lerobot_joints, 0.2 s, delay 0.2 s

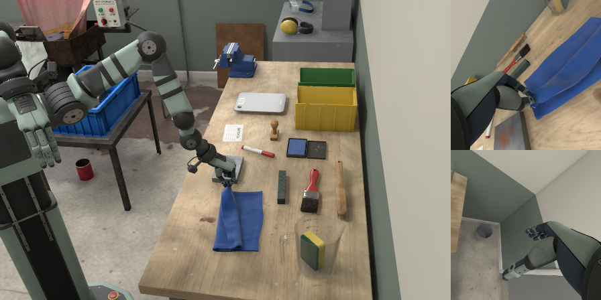R joints 158 -15 65 63 74 -41 -12, 455 91 492, 0 0 -100, 100 0 0, 81, tips 13 -10 103, 18 89 104, 3 90 105, -11 90 102. L joints 155 55 -36 113 16 27 -8, 331 577 70, 0 1 -100, -54 -84 -1, 0, tips 13 -35 104, 14 -48 105, 5 -38 52, -8 -36 47. Torso joints 837. Camera 1294 11 980, -71 42 -57, 55 83 -7
{"right_j1.pos": 158.0, "right_j2.pos": -15.3, "right_j3.pos": 65.3, "right_j4.pos": 63.1, "right_j5.pos": 74.2, "right_j6.pos": -41.3, "right_j7.pos": -12.3, "right_grip.pos": 100, "right_thumb_x.pos": 12.5, "right_thumb_y.pos": -10.3, "right_thumb_z.pos": 103.3, "right_index_x.pos": 17.8, "right_index_y.pos": 89.0, "right_index_z.pos": 104.3, "right_middle_x.pos": 3.3, "right_middle_y.pos": 89.6, "right_middle_z.pos": 105.3, "right_ring_x.pos": -10.6, "right_ring_y.pos": 89.9, "right_ring_z.pos": 102.2, "left_j1.pos": 154.7, "left_j2.pos": 55.5, "left_j3.pos": -36.3, "left_j4.pos": 112.6, "left_j5.pos": 15.8, "left_j6.pos": 27.4, "left_j7.pos": -7.8, "left_grip.pos": 0, "left_thumb_x.pos": 13.4, "left_thumb_y.pos": -35.2, "left_thumb_z.pos": 104.2, "left_index_x.pos": 13.5, "left_index_y.pos": -48.5, "left_index_z.pos": 104.6, "left_middle_x.pos": 5.5, "left_middle_y.pos": -38.3, "left_middle_z.pos": 52.3, "left_ring_x.pos": -8.4, "left_ring_y.pos": -36.1, "left_ring_z.pos": 47.0, "t1.pos": 837.1}

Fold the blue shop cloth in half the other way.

{"right_j1.pos": 158.0, "right_j2.pos": -15.4, "right_j3.pos": 65.3, "right_j4.pos": 63.1, "right_j5.pos": 74.2, "right_j6.pos": -41.4, "right_j7.pos": -12.4, "right_grip.pos": 100, "right_thumb_x.pos": 12.5, "right_thumb_y.pos": -10.3, "right_thumb_z.pos": 103.3, "right_index_x.pos": 17.8, "right_index_y.pos": 89.0, "right_index_z.pos": 104.3, "right_middle_x.pos": 3.3, "right_middle_y.pos": 89.6, "right_middle_z.pos": 105.3, "right_ring_x.pos": -10.6, "right_ring_y.pos": 89.9, "right_ring_z.pos": 102.2, "left_j1.pos": 144.8, "left_j2.pos": 60.4, "left_j3.pos": -34.3, "left_j4.pos": 96.1, "left_j5.pos": 3.6, "left_j6.pos": 17.4, "left_j7.pos": -20.1, "left_grip.pos": 0, "left_thumb_x.pos": 15.0, "left_thumb_y.pos": -53.7, "left_thumb_z.pos": 95.8, "left_index_x.pos": 17.0, "left_index_y.pos": -31.2, "left_index_z.pos": 97.2, "left_middle_x.pos": 5.5, "left_middle_y.pos": -38.3, "left_middle_z.pos": 52.2, "left_ring_x.pos": -8.3, "left_ring_y.pos": -36.0, "left_ring_z.pos": 47.4, "t1.pos": 836.8}
